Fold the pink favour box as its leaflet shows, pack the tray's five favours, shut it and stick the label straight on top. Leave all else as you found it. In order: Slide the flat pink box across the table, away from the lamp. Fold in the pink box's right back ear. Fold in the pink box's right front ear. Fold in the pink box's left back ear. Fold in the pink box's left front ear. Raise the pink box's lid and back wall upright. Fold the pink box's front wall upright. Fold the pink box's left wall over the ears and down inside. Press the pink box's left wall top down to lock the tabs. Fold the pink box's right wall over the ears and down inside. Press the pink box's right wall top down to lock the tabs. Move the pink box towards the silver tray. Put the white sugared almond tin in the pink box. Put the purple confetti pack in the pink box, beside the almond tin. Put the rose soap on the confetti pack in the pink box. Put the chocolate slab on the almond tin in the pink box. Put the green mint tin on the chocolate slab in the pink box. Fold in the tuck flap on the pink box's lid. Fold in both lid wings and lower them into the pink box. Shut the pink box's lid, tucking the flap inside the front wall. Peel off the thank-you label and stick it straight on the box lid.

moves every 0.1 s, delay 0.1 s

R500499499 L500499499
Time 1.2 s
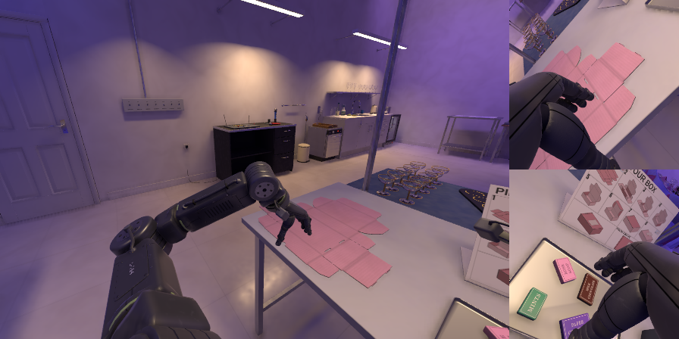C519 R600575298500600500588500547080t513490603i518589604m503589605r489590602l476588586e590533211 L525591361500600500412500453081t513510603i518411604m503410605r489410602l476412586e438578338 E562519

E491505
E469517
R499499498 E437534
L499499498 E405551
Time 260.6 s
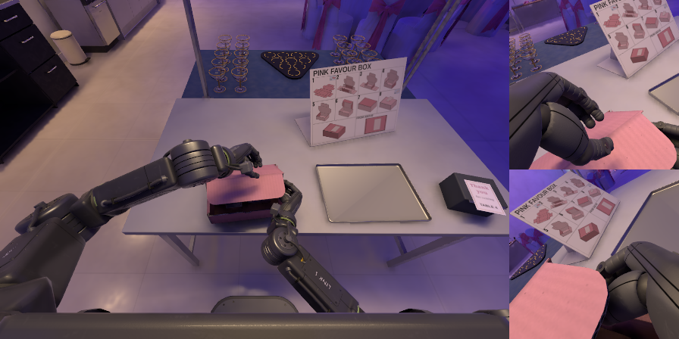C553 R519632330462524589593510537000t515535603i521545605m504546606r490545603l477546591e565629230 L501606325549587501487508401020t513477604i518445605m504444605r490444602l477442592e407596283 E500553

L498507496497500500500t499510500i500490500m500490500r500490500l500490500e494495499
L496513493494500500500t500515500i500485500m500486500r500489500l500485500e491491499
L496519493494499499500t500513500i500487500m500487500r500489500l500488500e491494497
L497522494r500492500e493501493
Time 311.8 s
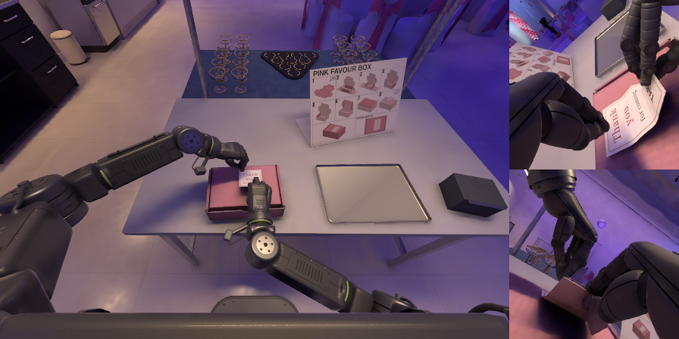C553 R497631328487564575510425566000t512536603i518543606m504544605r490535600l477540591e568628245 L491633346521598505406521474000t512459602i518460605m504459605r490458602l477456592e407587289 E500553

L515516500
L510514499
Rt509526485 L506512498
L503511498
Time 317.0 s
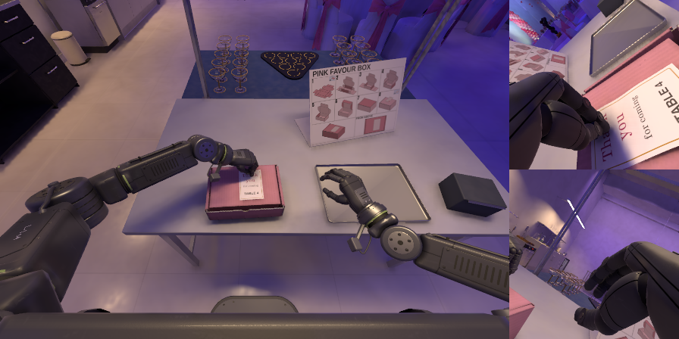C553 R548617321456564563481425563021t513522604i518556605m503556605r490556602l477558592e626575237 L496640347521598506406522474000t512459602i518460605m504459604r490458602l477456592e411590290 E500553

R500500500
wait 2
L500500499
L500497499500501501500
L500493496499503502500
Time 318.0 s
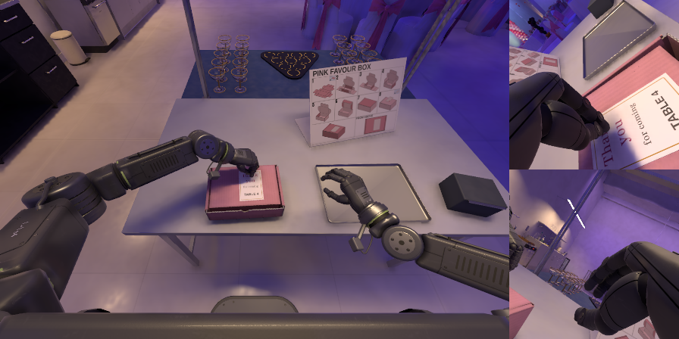C553 R548617320455564562481425563021t513522604i518556605m503556605r490556602l477558592e626575237 L496637342513599503403514481000t512459602i518460605m504459605r490458602l477456592e410587292 E500553

L502500476498514512500
L501504482498510509500
L500508490
L500510496
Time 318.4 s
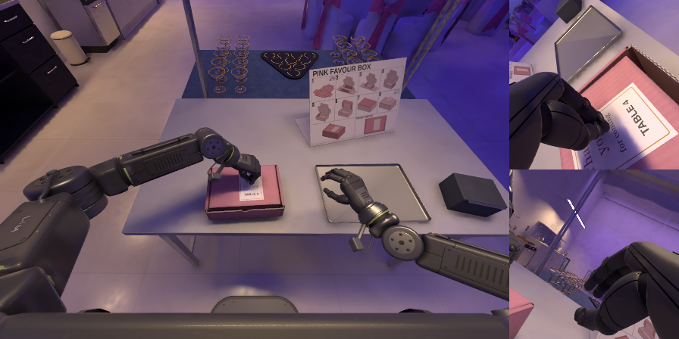C553 R548617320455564562481425563021t513522604i518556605m503556605r490556602l477558592e625575237 L496638336503600500400503493000t512459602i518460605m504459605r490458602l477456592e412586293 E500553

L500509498
L499506499
L499503499
L499497499e499496502
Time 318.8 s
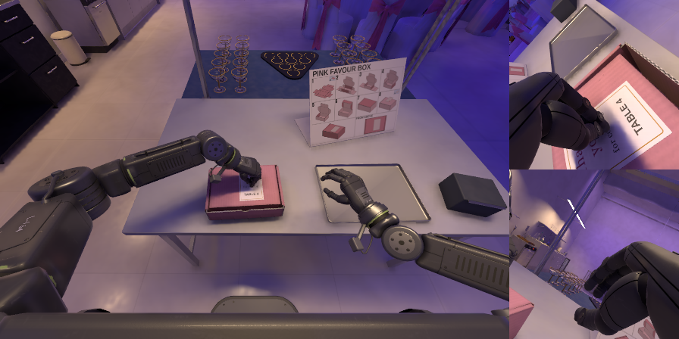C553 R548617320455564562481425563021t513522604i518556605m503556605r490556602l477558592e625575237 L496640336502600500400502494000t512459602i518460605m504459604r490458602l477456592e413587294 E500553

L499492498
L500489491
L500489482
L501494474
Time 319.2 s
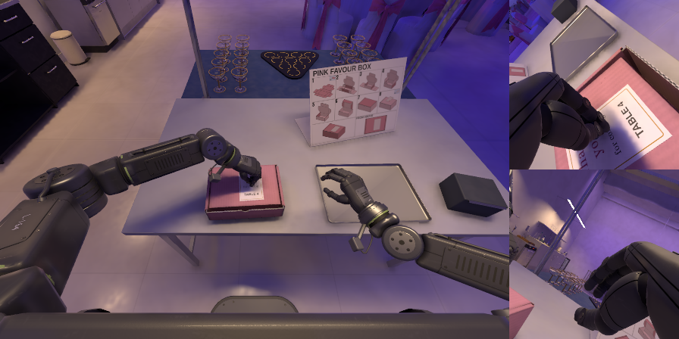C553 R548617320455564562481425563021t513522604i518556605m503556605r490556602l477558592e626575237 L496637334502600500400502494000t512459602i518460605m504459605r490458602l477456592e411585293 E500553

L501499471
L500505478
L500510488
L500511496
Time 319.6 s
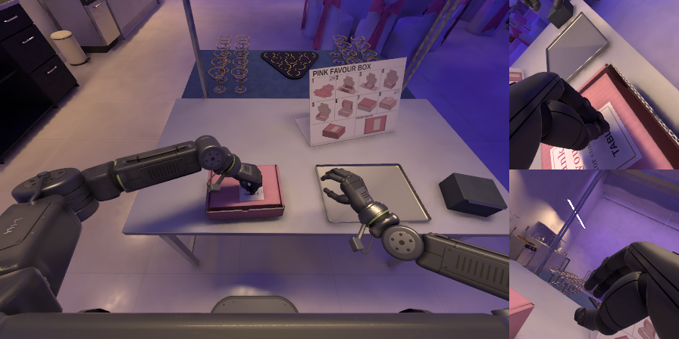C553 R548617320455564562481425563021t513522604i518556605m503556605r490556602l477558592e626575237 L497638327502600500400502494000t512459602i518460605m504459605r490458602l477456592e408586291 E500553

L500510499
L500507499
L499503499
L499497498
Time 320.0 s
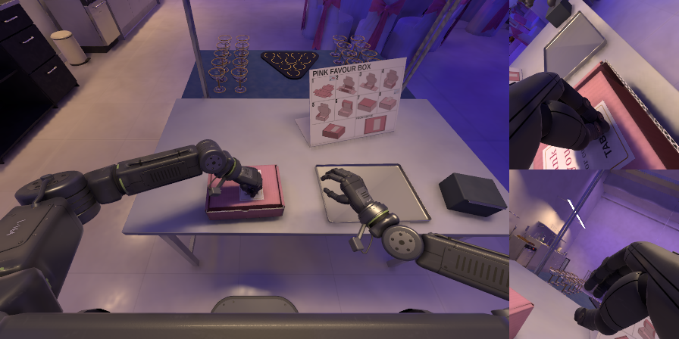C553 R548617320455564563481425563021t513522604i518556605m503556605r490556602l477558592e626575237 L497640327503600500400503494000t512459602i518460605m504459604r490458602l477456592e409587291 E500553

L499491498
L499486498
L499484498
L500488498
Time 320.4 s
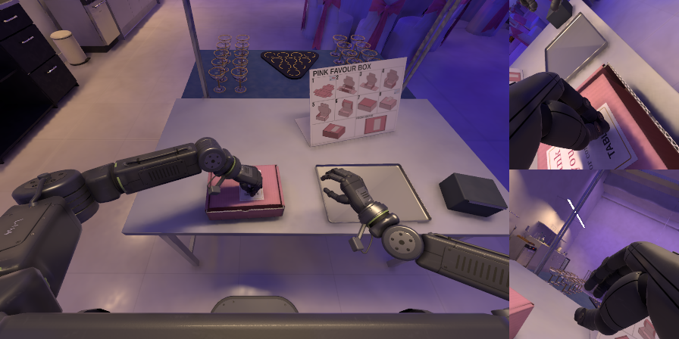C553 R548617320455564562481425563021t513522604i518556605m503556605r490556602l477558592e626575237 L497637326502600500400502494000t512459602i518460605m504459605r490458602l477456592e408585291 E500553

hold
L499497499
hold
L499499499
hold
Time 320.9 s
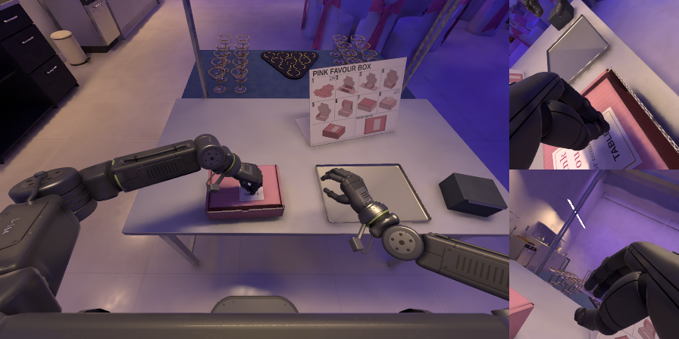C553 R548617320455564562481425563021t513522604i518556605m503556605r490556602l477558592e626575237 L497635326502600500400502494000t512459602i518460605m504459605r490458602l477456592e408585292 E500553

hold
hold
hold
L498500499
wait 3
L500499499
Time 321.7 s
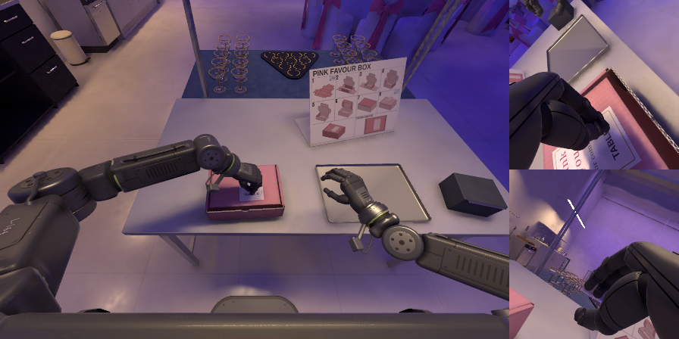C553 R548617320455564562481425563021t513522604i518556605m503556605r490556602l477558592e626575237 L497635326502600500400502494000t512459602i518460605m504459605r490458602l477456592e408585291 E500553

hold
L500500500t504481489i498512494m500505497r499498500l500498500
L499501500t502499498i500496501m499493501r500493500l499492501
L499503500t501521503i500482501m499481501r500483501l498482501
L499505500t502525503i500476501m500477502r500481500l500482500
L499508500t501526503i500483500m500485500r500487500
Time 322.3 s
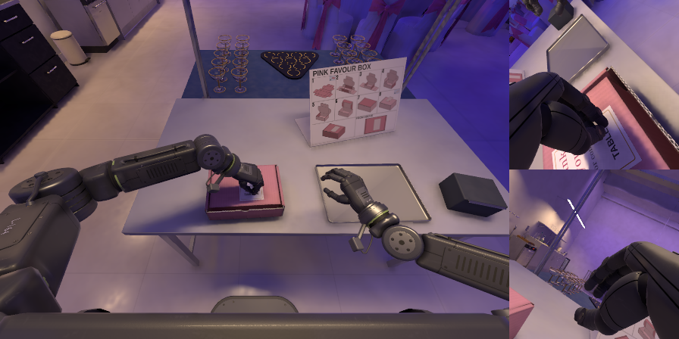C553 R548617320455564562481425563021t513522604i518556605m503556605r490556602l477558592e626575237 L497636327502600500400502494006t512467603i518450606m503448606r489446603l475444593e408585291 E500553

L499510499t500514500i499489499m501491499r500492499l501492499
L499511499r500495499l501495499
L500512499
L500510500t500501500m500499500r500498500
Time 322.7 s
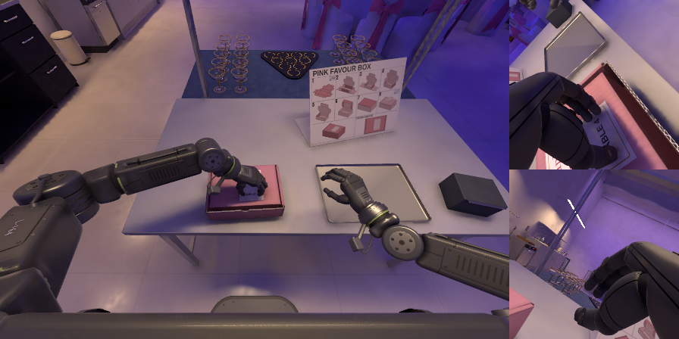C553 R548617320455564562481425563021t513522604i518556605m503556605r490556602l477558592e626575237 L497640327502600500400502494040t513486604i517434605m504434605r489434602l477433592e409587291 E500553

hold
L499502499e501498502
L499496500
L498491505
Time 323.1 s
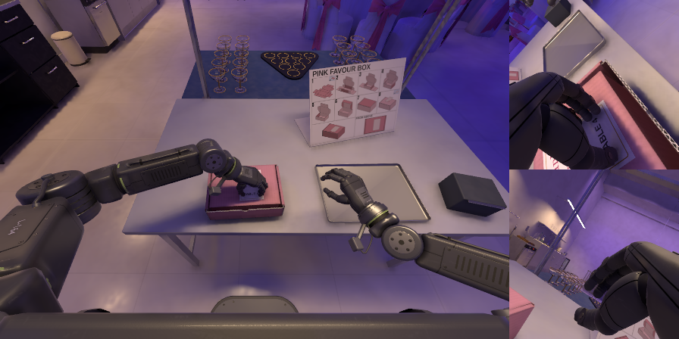C553 R548617321455564562481425563021t513522604i518556605m503556605r490556602l477558592e625575238 L497640327502600500400502494040t513487604i517434605m504434605r489434602l477432591e409587292 E500553

L498489513
L498490520
L498494525
L498500522
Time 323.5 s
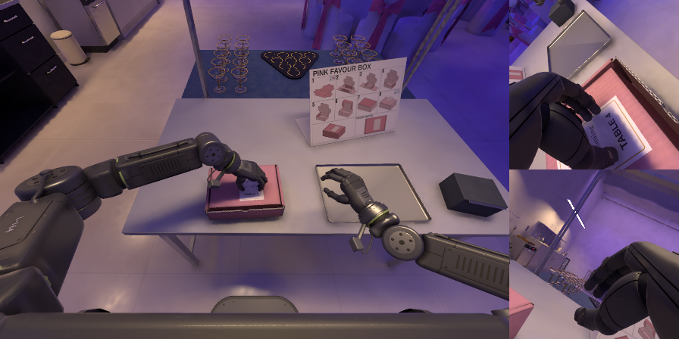C553 R548616320455564563481425563021t513522604i518556605m503556605r490556602l477558592e626575237 L496637333502600500400502494040t513487604i517434605m504434605r489434602l477432591e411585293 E500553

L499506514
L500509506
L499509502
L499507500
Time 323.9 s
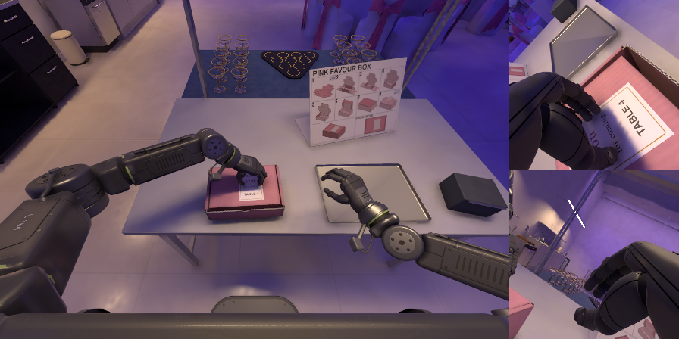C553 R548617320455564562481425563021t513522604i518556605m503556605r490556602l477558592e626575237 L496639336502600500400502494040t513487604i517434605m504434605r489434602l477432591e413586294 E500553

L499505499
L499501499
L498495500
L498490506
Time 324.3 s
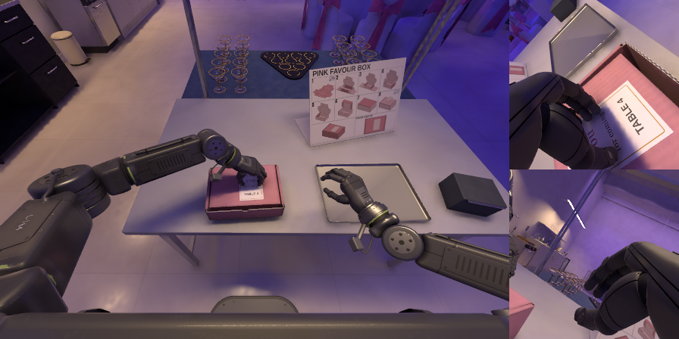C553 R548617321455564562481425563021t513522604i518556605m503556605r490556602l477558592e625575237 L496639337502600500400502494040t513487604i517434605m504434605r489434602l477432591e413586294 E500553

L498488514
L498490521
L498495524
L499500521
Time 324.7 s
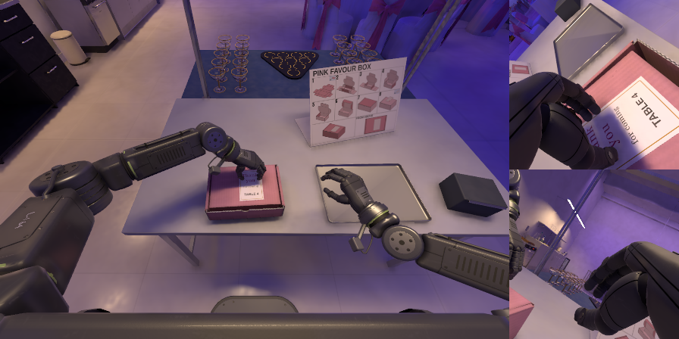C553 R548617320455564562481425563021t513522604i518556605m503556605r490556602l477558592e626575237 L496637343502600500400502494040t513487604i517434605m504434605r489434602l477432591e415584296 E500553

L499506513
L499509505
L499511500
L499508499
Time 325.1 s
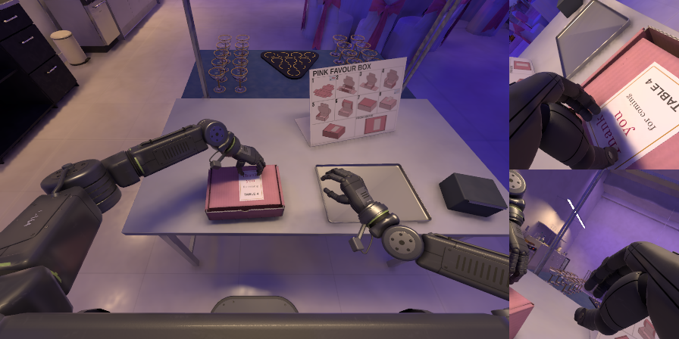C553 R548617320455564562481425563021t513522604i518556605m503556605r490556602l477558592e626575237 L495639346502600500400502494040t513487604i517434605m504434605r489434602l477432591e418585296 E500553

hold
L499501499
L499495499e499495502
L500488498
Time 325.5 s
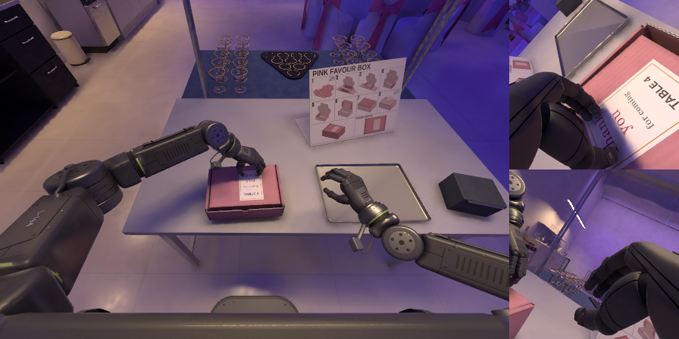C553 R548617320455564562481425563021t513522604i518556605m503556605r490556602l477558592e625575237 L495639346502600500400502494040t513487604i517434605m504434605r489434602l477432591e418586297 E500553

L501481497
L501481496
hold
hold
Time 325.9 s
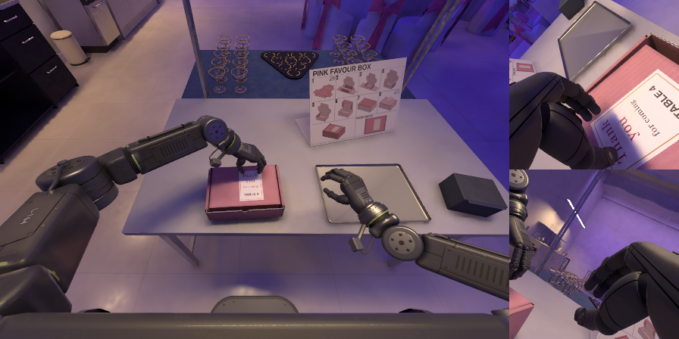C553 R548617320455564562481425563021t513522604i518556605m503556605r490556602l477558592e626575237 L496634345502600500400502494040t513487604i517434605m504434605r489434602l477432591e417583297 E500553

hold
hold
hold
R503498496t500497500i500503500m500503500r500504500l500503500 L496489498t500503500i500497500m500497500r500497500l500497500
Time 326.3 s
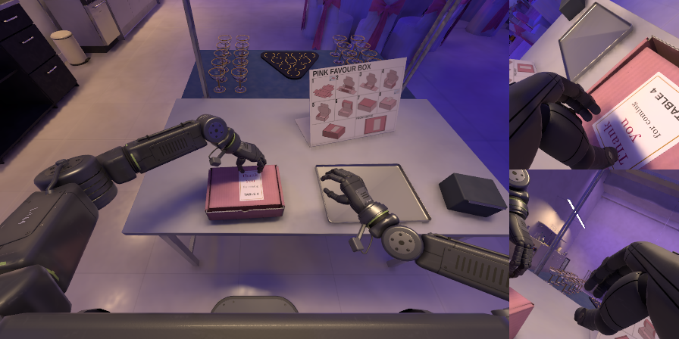C553 R548617320455564562481425563021t513522604i518556605m503556605r490556602l477558592e626575237 L496634345502600500400502494040t513487604i517434605m504434605r489434602l477432591e417583297 E500553

R507497493t500491500i500509500m500509500r500509500l500509500 L490479497t500509500i500492500m500492500r500492500l501494501
R511496491t500486500i500514500m500513500r500514500l500514500 L474477492501498498500t500514500i500487500m500487500r500487500l500490499
R512496491t500483500i500517500m500515500r500512500l500516499 L457482486501496496500t500516500i500484500m500484500r500487500l500489497
R511495491t500482500i500517500m500517500r500517500l500515497 L443486481501494494500t500516499i500485499m500484500r500484500l500489495
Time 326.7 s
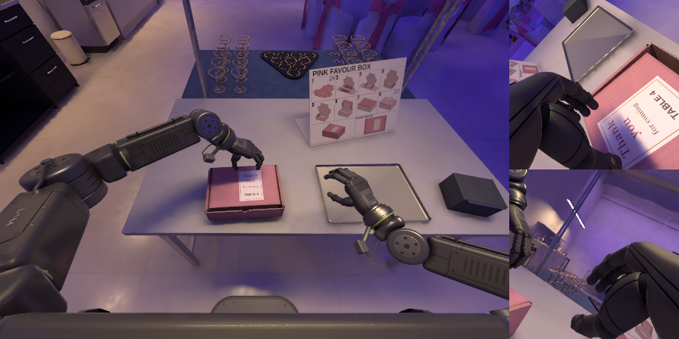C553 R551616318455564562481425563047t513510604i518570606m503569605r490569603l477572592e627570237 L489628343504600501400504492067t513500605i517421606m504421605r489421602l477422590e409580294 E500553

R510494493t500483500i500516500m500519500r500519500l500513495 L437486480501493493500e444491460
R507496495t500485498i500512499m500517499r500515499l500509496 L434487479501493493500i500496499l500494497
Ri500509498r500510499 L433488479500493494500l499495497
R501499498r500505499l500505497 L433488479500493494500
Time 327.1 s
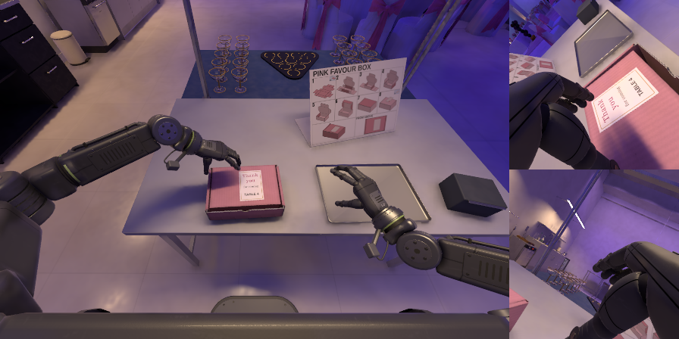C553 R554615317455564562481425563080t513490603i518587605m503589605r490588602l477585587e628564237 L469623337512599503402512484081t513510603i517411604m504411605r489410602l477414587e391577280 E500553

L433488479500493494500
L433488479500493493500
Rl499502499 L438490479500493494500
L455493484500495496500
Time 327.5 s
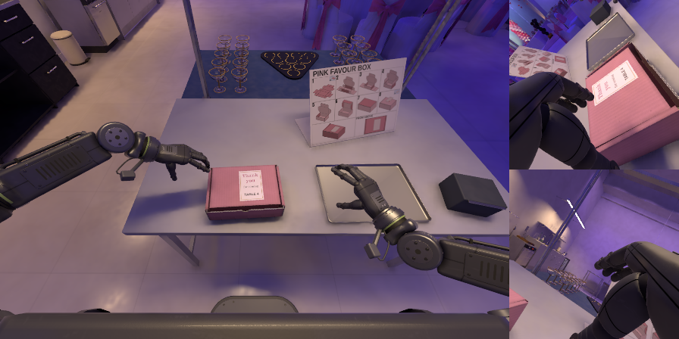C553 R554615317455564562481425563080t513489603i518590604m503591605r490590602l477587586e628564237 L448620331519598505405519476081t513510603i517411604m504411605r489410602l477415587e378572263 E500553

hold
hold
R501500500 L498500499500500500500
hold
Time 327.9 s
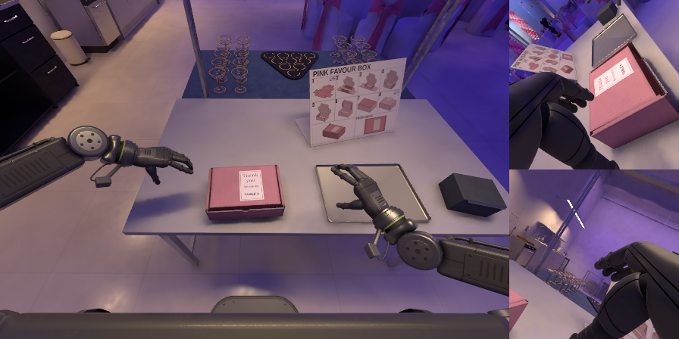C553 R554615317455564562481425563080t513489603i518590604m503591605r490590602l476588585e628564237 L442619329520598506406521474081t513510603i517411604m504411605r489410602l477415587e376570258 E500553

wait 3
L500499499
hold
R499499499
hold
hold
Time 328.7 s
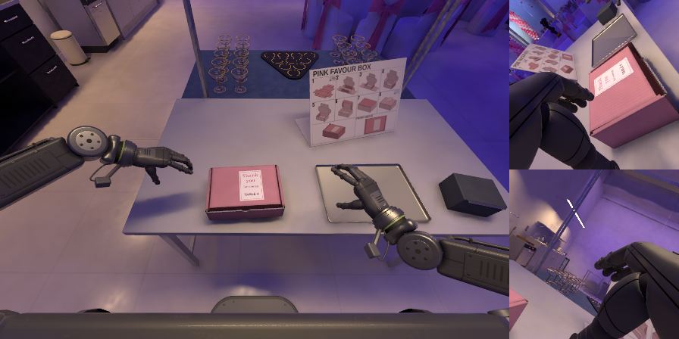C553 R554615317456564562481425563080t513489603i518590604m503591605r490590602l476588585e628564237 L442619329520598506406521474081t513510603i517411604m504411605r489410602l477415587e376570258 E500553

hold
hold
hold
hold
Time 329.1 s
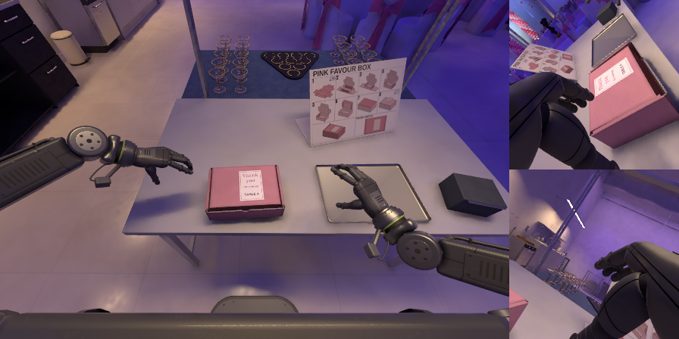C553 R554615317455564562481425563080t513489603i518590604m503591605r490590602l476588585e628564237 L442619329520598506406521474081t513510603i517411604m504411605r489410602l477415587e376570258 E500553

hold
hold
hold
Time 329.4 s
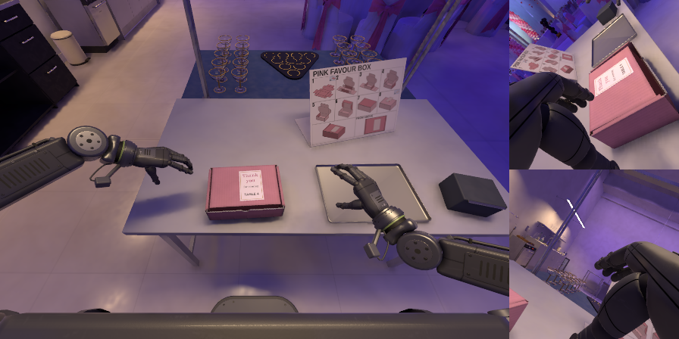C553 R554615317455564562481425563080t513489603i518590604m503591605r490590602l476588585e628564237 L442619329520598506406521474081t513511603i517411604m504411605r489410602l477415587e376570258 E500553

hold
hold
hold
hold
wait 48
done
